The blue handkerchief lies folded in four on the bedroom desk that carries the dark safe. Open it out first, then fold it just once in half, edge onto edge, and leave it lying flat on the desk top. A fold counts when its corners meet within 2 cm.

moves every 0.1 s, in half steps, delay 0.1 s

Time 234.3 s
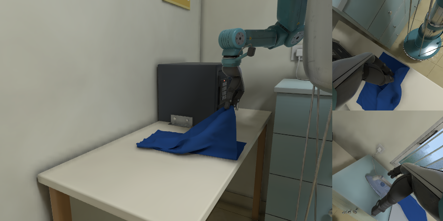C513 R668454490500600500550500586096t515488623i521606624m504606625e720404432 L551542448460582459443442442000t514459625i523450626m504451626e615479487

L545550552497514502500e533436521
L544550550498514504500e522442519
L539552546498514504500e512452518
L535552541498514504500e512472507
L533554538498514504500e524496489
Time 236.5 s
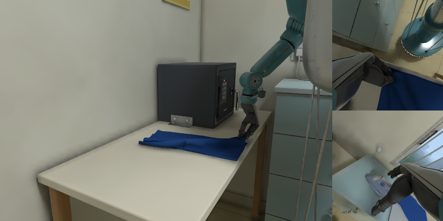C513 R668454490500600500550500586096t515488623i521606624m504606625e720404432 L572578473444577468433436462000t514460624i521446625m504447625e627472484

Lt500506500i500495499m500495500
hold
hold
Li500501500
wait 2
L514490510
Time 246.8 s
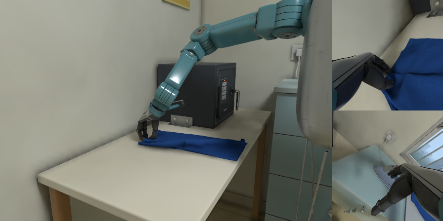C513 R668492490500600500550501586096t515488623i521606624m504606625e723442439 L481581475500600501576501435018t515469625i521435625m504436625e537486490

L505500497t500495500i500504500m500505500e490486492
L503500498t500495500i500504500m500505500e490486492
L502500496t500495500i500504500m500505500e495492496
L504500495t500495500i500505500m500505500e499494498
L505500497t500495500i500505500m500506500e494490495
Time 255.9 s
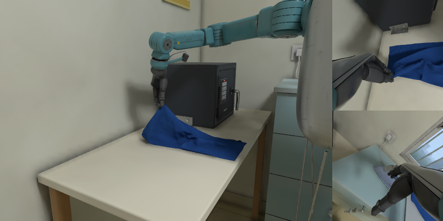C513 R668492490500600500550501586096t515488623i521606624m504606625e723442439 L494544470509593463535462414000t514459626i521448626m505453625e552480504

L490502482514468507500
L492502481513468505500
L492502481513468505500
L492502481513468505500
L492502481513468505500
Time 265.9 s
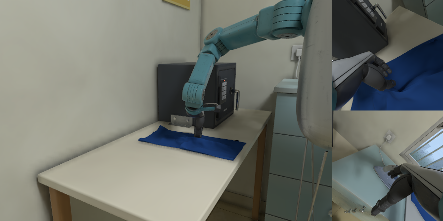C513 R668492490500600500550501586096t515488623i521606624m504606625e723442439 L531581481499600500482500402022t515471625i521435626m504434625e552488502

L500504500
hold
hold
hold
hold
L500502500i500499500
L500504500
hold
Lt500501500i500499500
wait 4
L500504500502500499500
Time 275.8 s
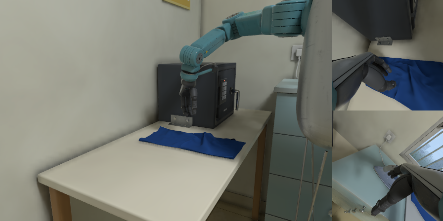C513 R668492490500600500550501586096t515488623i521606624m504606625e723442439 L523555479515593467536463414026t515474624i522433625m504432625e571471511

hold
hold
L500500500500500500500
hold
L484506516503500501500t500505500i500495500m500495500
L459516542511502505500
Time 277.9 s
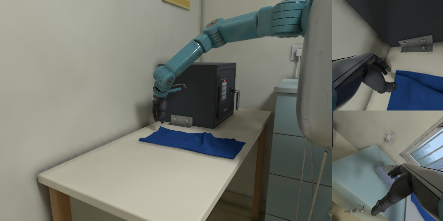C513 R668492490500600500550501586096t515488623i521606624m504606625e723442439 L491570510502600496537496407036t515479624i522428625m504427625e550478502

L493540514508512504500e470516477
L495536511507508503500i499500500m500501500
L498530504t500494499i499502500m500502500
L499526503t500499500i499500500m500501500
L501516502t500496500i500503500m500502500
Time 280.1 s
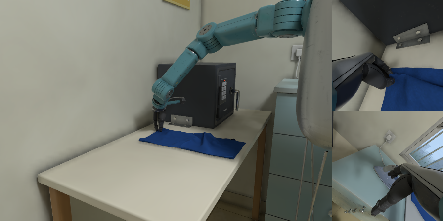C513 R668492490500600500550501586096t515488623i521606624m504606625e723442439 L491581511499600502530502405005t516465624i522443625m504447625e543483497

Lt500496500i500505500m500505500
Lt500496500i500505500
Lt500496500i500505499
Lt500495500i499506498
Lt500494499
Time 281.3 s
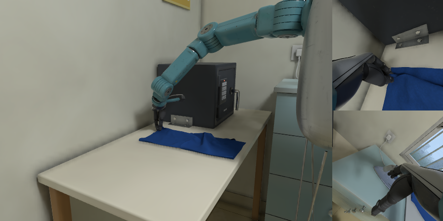C513 R668492490500600500550501586096t515488623i521606624m504606625e723442439 L491579511501600495529495405000t514460625i522449626m505455625e546483499

L497458507463500489500
L497460507463500489500
L498468504471498493500
L498484501485498496500
L500496500
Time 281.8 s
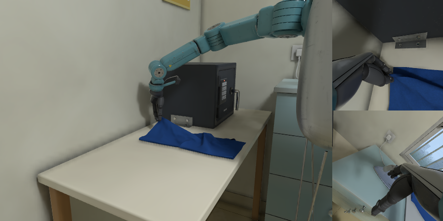C513 R668492490500600500550501586096t515488623i521606624m504606625e723442439 L490569512510593466528464411000t515460625i522448626m505455625e552482503

hold
hold
hold
L497510509497488499500
L492520517493478497500
L490526521492476496500
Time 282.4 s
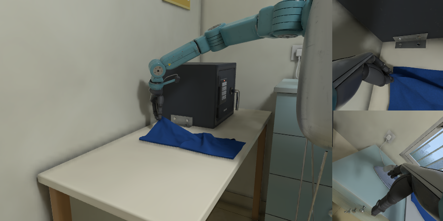C513 R668492490500600500550501586096t515488623i521606624m504606625e723442439 L490569512512592464530461413000t515460625i522448626m505455625e552483503

L492526520492480496500
L497526517493490497500
L500528514493498497500
L499528513493504497500
L500526510496504498500
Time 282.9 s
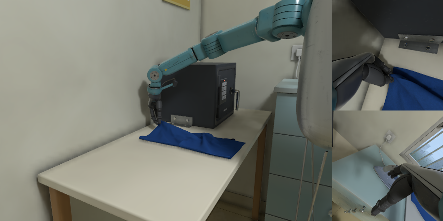C513 R668492490500600500550501586096t515488623i521606624m504606625e723442439 L489575517521589459540454421000t515460625i522448626m505455625e548491499

L499518506
hold
hold
hold
hold
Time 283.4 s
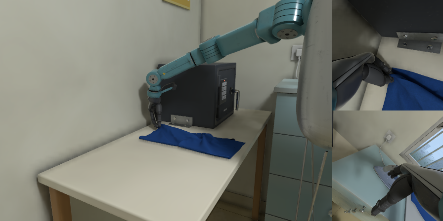C513 R668492490500600500550501586096t515488623i521606624m504606625e723442439 L489579518521588457538452421000t515460625i522448626m505455625e546494496

Li498509497
Lt501494498i499504499m500497500
Lt501504500i500494500m499487501
Lt501511500i500487500m499484502
Lt501513500i500485500m500488501
Li500490499m500490499
Lt500504500m500494499
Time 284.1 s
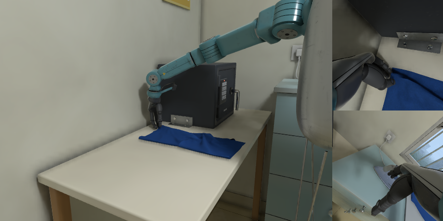C513 R668492490500600500550501586096t515488623i521606624m504606625e723442439 L489579518521588457538452421018t515470624i521435626m504439626e546494496

hold
hold
hold
L500498507512504504500e515500512
L499496513527506511500
L497498514532508515500
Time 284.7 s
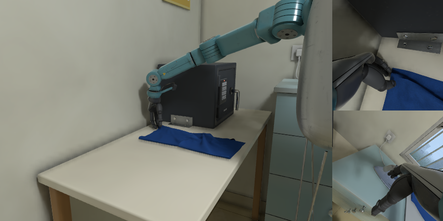C513 R668492490500600500550501586096t515488623i521606624m504606625e723442439 L489579519520589460538455419023t515472624i521434625m504434625e547494497

L496500512532508515500e515482514
L497506509533508514500
L498508508533506514500
L497510507533506514500
L498510508531508513500
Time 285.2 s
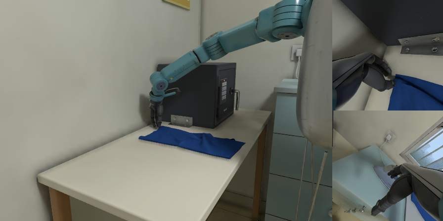C513 R668492490500600499550501586096t515488623i521606624m504606625e723442439 L488580523506599487536486408023t515472624i521434625m504434625e550490500

L496508505520506508500e497512492
hold
L500500500503500501500
hold
hold
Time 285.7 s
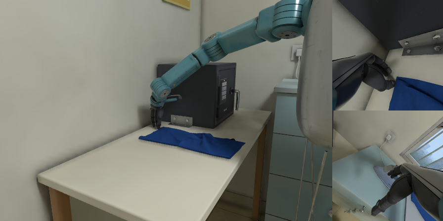C513 R668492490500600500550501586096t515488623i521606624m504606625e723442439 L487581524499600502533502406023t515472624i521434625m504434625e549492499

hold
hold
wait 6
L502484499494498499500
L503466498488494496500
L504454492484492494500
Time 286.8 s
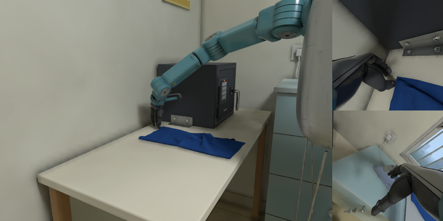C513 R668492490500600500550501586096t515488623i521606624m504606625e723442439 L487579524500600500534500406023t515472624i521434625m504434625e550491500

L504452485483488492500
L508450476482484491500
L510448469479482490500
L512446465476480490500
L511450466478482489500
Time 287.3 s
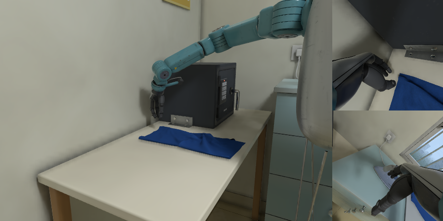C513 R668492490500600500550501586096t515488623i521606624m504606625e723442439 L490566518509598484545482413023t515472624i521434625m504434625e556484505

L506468477486488493500
hold
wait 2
L500500500
hold
R500492500 L500494500
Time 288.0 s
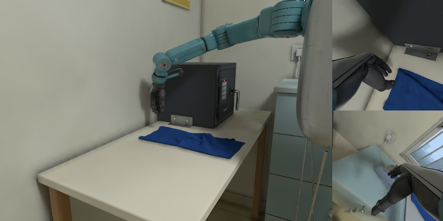C513 R668492490500600500550501586096t515488623i521606624m504606625e723442439 L491561514514596476551472418023t515472624i521434625m504434625e559481507

R499480498502500499500e497480495 L500482500e503494498
R499464498e496462491 L500466500502500499500e505488494
R499452498e494452487 L500454500e508482490
R499446498e494450487 L500448500e509478492
R500446500e494450487 L501446502e509474492
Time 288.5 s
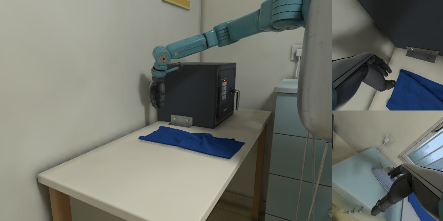C513 R668483489500600500550499586096t515488623i521606624m504606625e722435438 L491553514515596477550473418023t515472624i521434625m504434625e561479506

R500452500e495452489 L502450499e506470491
R500452500e495452489 L499452498e503468491
R500454500e496454491 L500456500e503470491
R501454502e496454491 L501454502e503470491
R501454502e496454491 L500452500e503468491
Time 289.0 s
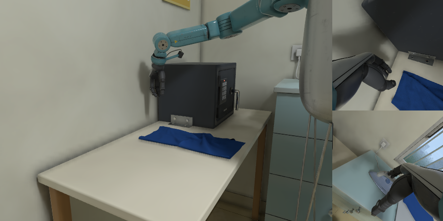C513 R668470489500600500550500586096t515488623i521606624m504606625e721423435 L491540514514596477550473418023t515472624i521434625m504434625e562471504

R500456500e497456492 L500456500e502470492
R500458500e497458492 L500458500e503474491
R501458502e497458492 L500458500e503476491
R501458502e497458492 L500458500e503478491
R500462500e498462494 L500462500e502482489
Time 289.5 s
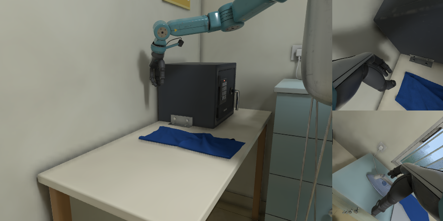C513 R668459490500600500550500586096t515488623i521606624m504606625e720411433 L491528514514596477551473418023t515472624i521434625m504434625e563464502

R500472500e498466497 L500472500e503488486
R500486500e500478500 L500486500e503502486
Re500492500 L500496500497500499500e500510490
hold
L501498502500500500500
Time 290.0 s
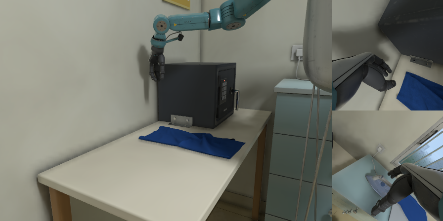C513 R668454489500600500550500586096t515488623i521606624m504606625e720404432 L491523514514596476550472418023t515472624i521434625m504434625e564462499

hold
R500498500
L508504494500498500500
L537520480500492500500
L566536465503486501500
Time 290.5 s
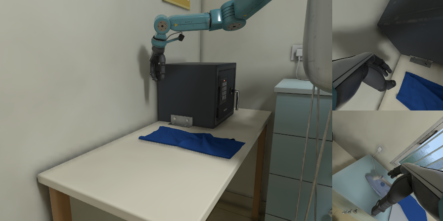C513 R668454490500600500550500586096t515488623i521606624m504606625e720404432 L492524513515596476552472419023t515472624i521434625m504434625e564463499

L582544457503482501500
L582544454501480502500
L581544455500480500500e583512502
L581546455500480500500e578508498
L582546454500482500500e578508493
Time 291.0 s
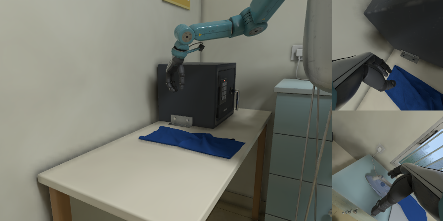C513 R668454490500600500550500586096t515488623i521606624m504606625e720404432 L513535502517597481565474428023t515472624i521434625m504434625e585468500

L583546455501482502500
L580550458501480502500
L577552460501480502500
L571554462502476503500
L566554465504474507500e569506473
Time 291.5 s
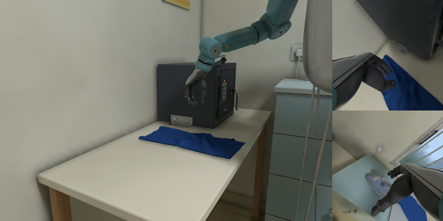C513 R668454490500600500550500586096t515488623i521606624m504606625e720404432 L534548491518597486577477440023t515472624i521434625m504434625e605471496

L564554469505472511500e566504469
L560556471505470511500e558496475
L559558472505470511500e544492480
L559558472505470511500e547502470
L560558471504472509500e562520446
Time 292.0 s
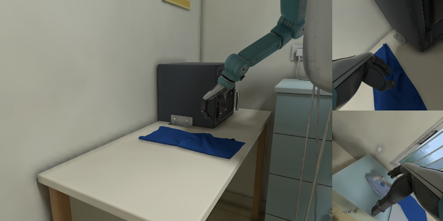C513 R668454490500600500550500586096t515488623i521606624m504606625e720404432 L549563483512599495591487461023t515472624i521434625m504434625e620471489

L554554473504474509500e562528434
L534532482502484506500e539518454
L513512494501494502500e515506483
L500502500e502500499
hold
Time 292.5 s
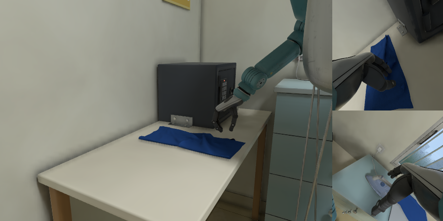C513 R668454490500600500550500586096t515488623i521606624m504606625e720404432 L558571479507600499597493475023t515472624i521434625m504434625e631475478

Lt500499500i500499501m500501500
L497512499502494506500i500501501
L492530498503484515500i500501500
L492540496501482516500e498522482
L497536495e490518492
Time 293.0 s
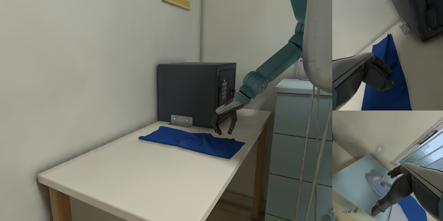C513 R668454490500600500550500586096t515488623i521606624m504606625e720404432 L556575479501600500598499482022t515472624i521434625m504435625e631477476

L503528498499496503500e493514493
L511520498e500510490
L516510499e508502490
L519504497e512498489
L521500498e515496490
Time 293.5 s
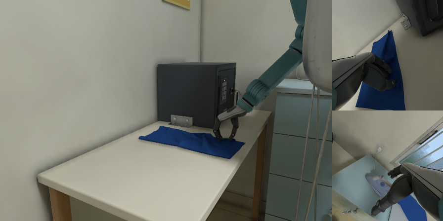C513 R668454490500600500550500586096t515488623i521606624m504606625e720404432 L558581478498600500599502485022t515472624i521434625m504435625e631480474

L521500498e517494489
L516500499e512496492
Le507498496
hold
hold
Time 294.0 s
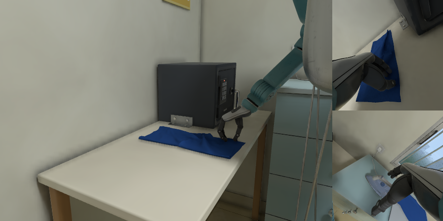C513 R668454490500600500550500586096t515488623i521606624m504606625e720404432 L562581477498600500599502485022t515472624i521434625m504435625e634480472

hold
L500500500501500502500
L500502500501500504500
L502504499502500506500
L503504501
L500504500
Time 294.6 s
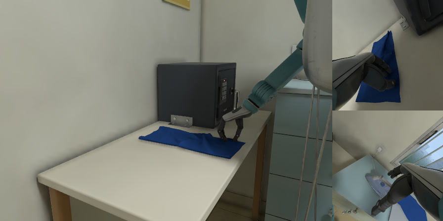C513 R668454490500600500550500586096t515488623i521606624m504606625e720404432 L562581477495600501599505485021t515471624i521434625m504435625e635481469

L500504500
L500504500t500501500
hold
L500504500499500503500
hold
L500504500500500500500t500501500
hold
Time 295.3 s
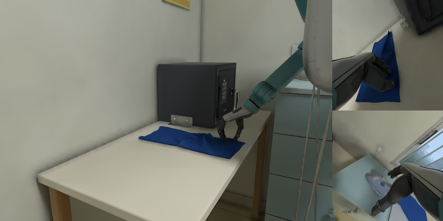C513 R668454489500600500550500586096t515488623i521606624m504606625e720404432 L562581477494600501599506485021t515471624i521434625m504435625e636481468

hold
Lt500502501
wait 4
L500504500499500498500
L500504500499500496500
hold
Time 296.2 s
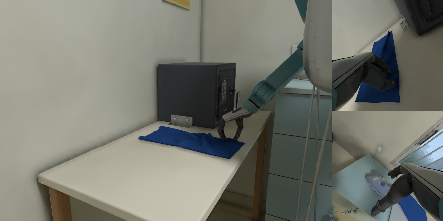C513 R668454489500600500550500586096t515488623i521606624m504606625e720405432 L562581477496600500599504485021t515471624i521434625m504435625e635481469

hold
hold
L500504500
hold
hold
Lt500502500
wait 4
L502506499
L502506499499500498500
hold
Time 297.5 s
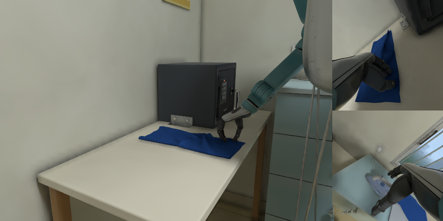C513 R668454490500600500550500586096t515488623i521606624m504606625e720404432 L562581478497600501599503485022t515472624i521434625m504435625e634481470

L500504500t500502501
hold
hold
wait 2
L500506500501500497500
hold
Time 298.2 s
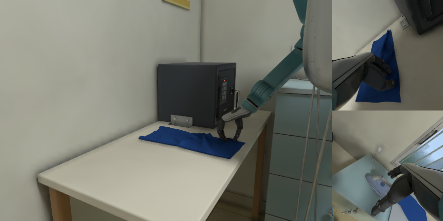C513 R668454489500600500550500586096t515488623i521606624m504606625e720404432 L562581477498600500599502485022t516472624i521434625m504435625e634480471

L500504500499500498500t499503500
hold
hold
Lt499502501
Lm500499500
hold
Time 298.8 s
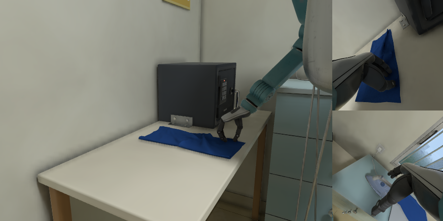C513 R668454489500600500550500586096t515488623i521606624m504606625e720404432 L562581477499600500599501486022t515472625i521435625m504435625e633480472

hold
Lt500501500
L502506499499500498500
hold
L500504500501502497500
hold
L500504500500500500500
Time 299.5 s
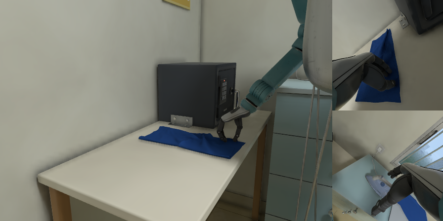C513 R668454490500600500550500586096t515488623i521606624m504606625e720404432 L562582477501600500599499485022t515472624i521434625m504434625e632480473

hold
hold
Lt500497500i500502500m500503500
L502506499t500495500i500504500m500505500
Lt500495500
L500504500t500495500i500504500m500505500
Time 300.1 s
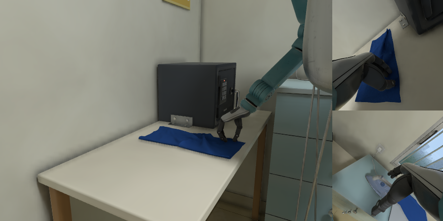C513 R668454489500600500550500586096t515488623i521606624m504606625e720404432 L562582477501600500599499485019t515470625i521436625m504437625e632480473

Lt500495500i500504500m500505500
Lt500495500i500504500m500505500
Lt500494500i500504500m500505500
Lt500494500i500504500m500505500
L500506500t500494500i500504500m500505500
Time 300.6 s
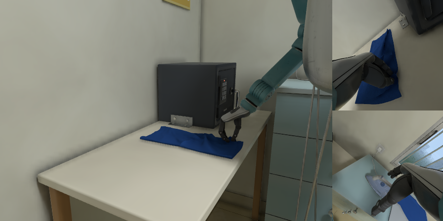C513 R668454489500600500550500586096t515488623i521606624m504606625e720404432 L562582477501600500599499485005t515464625i521442625m504444625e632480473

Lt501494500i500504500m500505500
L500504500t501493499i500505500m500505500
Lt501494499i500505500m500505500
Lt501498499i500506499
L502506499t501496499i500504499m500502499
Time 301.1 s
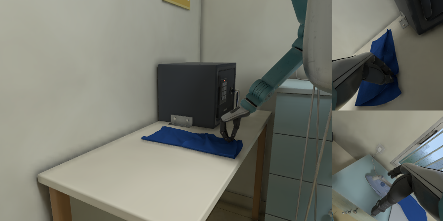C513 R668454489500600500550500586096t515488623i521606624m504606625e720404432 L562581478501600500599499485000t514460626i522447626m504450626e632479473

Lt501490497i499505498m500503498
Lt501485496i499507497m500504498
L502504499t502484495i499509497m501505498
hold
hold
hold
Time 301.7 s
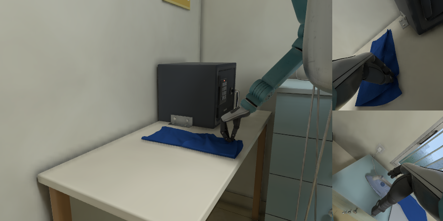C513 R668454490500600500550500586096t515488623i521606624m504606625e720404432 L562581477501600500599499485000t515460626i522449626m504451626e632479473

L500498500t501483495
L504492499500494500500
L507484500500488500500e513488498
L509478499500486500500e518482498
L506476498500488500500m500506497e514480500
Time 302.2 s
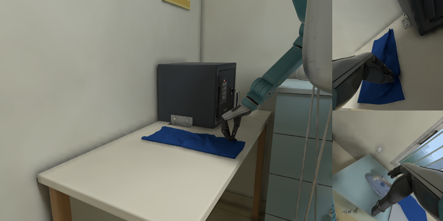C513 R668454490500600500550500586096t515488623i521606624m504606625e720405432 L563579477501600500600499491000t515460626i522449626m505451626e634478473

L502484499500492500500e508486502
L501494502500496500500
hold
hold
hold
L509502496499500491500e502500499
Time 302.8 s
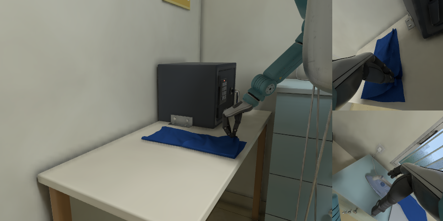C513 R668454490500600500550500586096t515488623i521606624m504606625e720404432 L563576477501600500600499496000t515460626i522449626m504451626e636475474

L519506492499500484500
L522508490499500481500
L518512490500500486500e498504497
L514514493499500491500e502508489
L513516494e502510489
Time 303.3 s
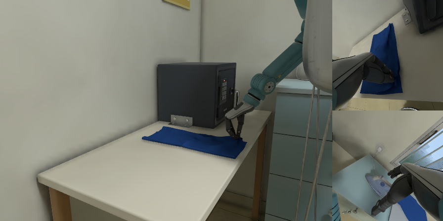C513 R668454490500600500550500586096t515488623i521606624m504606625e720404432 L568578475512599499599488496000t515460626i522449626m504451626e636475474

L509512496
hold
hold
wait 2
Lt501486495i498507497m500503497
Lt501496498i499498500m500496499
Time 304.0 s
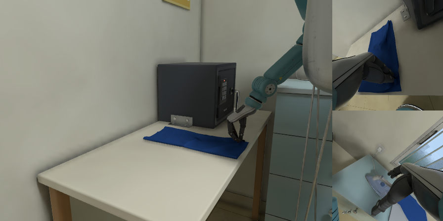C513 R668454490500600500550500586096t515488623i521606624m504606625e720404432 L570580474513599499599487496000t515460626i522449626m504451626e636477472

Lt501507499i499489500m500486500
Lt501511499i500484501m500485500
Lt501512499i500483500m500488500
Lt500507499i500493499
hold
